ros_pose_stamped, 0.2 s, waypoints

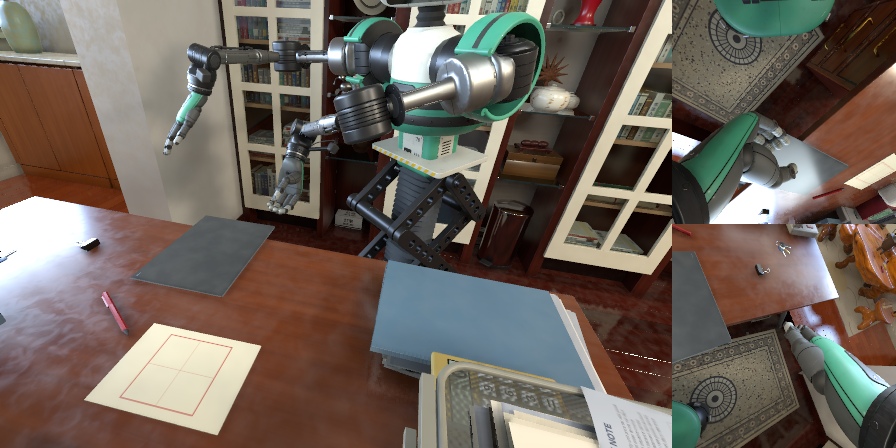R 514 -307 173, -34 5 -94, 92 -17 -34, 30, tips 55 104 75, 27 144 96, 5 153 102, -18 145 97, -39 120 88. L 393 -71 68, 80 55 -25, 21 15 97, 31, tips 15 -24 124, 21 -70 126, 4 -70 125, -12 -71 122, -27 -73 109. Camera 658 632 446, -46 -73 -51, -86 51 5
right_pose: {position: {x: 0.5139, y: -0.3071, z: 0.1733}, orientation: {x: -0.755, y: -0.632, z: 0.116, w: 0.130}}
right_gripper: {position: 0.0297}
right_thumb: {thumb_x: 0.0553, thumb_y: 0.1037, thumb_z: 0.0745}
right_index: {index_x: 0.0269, index_y: 0.1436, index_z: 0.0965}
right_middle: {middle_x: 0.0048, middle_y: 0.1531, middle_z: 0.1020}
right_ring: {ring_x: -0.0175, ring_y: 0.1446, ring_z: 0.0970}
right_little: {little_x: -0.0395, little_y: 0.1205, little_z: 0.0884}
left_pose: {position: {x: 0.3932, y: -0.0714, z: 0.0683}, orientation: {x: 0.367, y: 0.701, z: 0.540, w: 0.286}}
left_gripper: {position: 0.0307}
left_thumb: {thumb_x: 0.0152, thumb_y: -0.0243, thumb_z: 0.1242}
left_index: {index_x: 0.0209, index_y: -0.0697, index_z: 0.1256}
left_middle: {middle_x: 0.0036, middle_y: -0.0702, middle_z: 0.1252}
left_ring: {ring_x: -0.0122, ring_y: -0.0706, ring_z: 0.1218}
left_little: {little_x: -0.0274, little_y: -0.0727, little_z: 0.1089}

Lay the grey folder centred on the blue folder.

right_pose: {position: {x: 0.5139, y: -0.3071, z: 0.1734}, orientation: {x: -0.755, y: -0.632, z: 0.116, w: 0.130}}
right_gripper: {position: 0.0298}
right_thumb: {thumb_x: 0.0553, thumb_y: 0.1036, thumb_z: 0.0745}
right_index: {index_x: 0.0269, index_y: 0.1431, index_z: 0.0969}
right_middle: {middle_x: 0.0048, middle_y: 0.1526, middle_z: 0.1025}
right_ring: {ring_x: -0.0175, ring_y: 0.1450, ring_z: 0.0972}
right_little: {little_x: -0.0401, little_y: 0.1228, little_z: 0.0852}
left_pose: {position: {x: 0.3930, y: -0.0996, z: 0.0564}, orientation: {x: 0.415, y: 0.674, z: 0.519, w: 0.324}}
left_thumb: {thumb_x: 0.0153, thumb_y: -0.0240, thumb_z: 0.1242}
left_index: {index_x: 0.0208, index_y: -0.0693, index_z: 0.1257}
left_middle: {middle_x: 0.0036, middle_y: -0.0703, middle_z: 0.1251}
left_ring: {ring_x: -0.0122, ring_y: -0.0707, ring_z: 0.1217}
